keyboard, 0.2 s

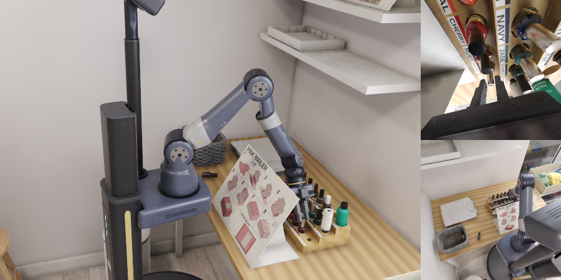R 393 944 1304, 21 85 -48, 92 0 40, 21. Base. Camera 1034, 2 44 90, 100 -4 0

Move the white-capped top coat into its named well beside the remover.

> a2 r21 w4 x1
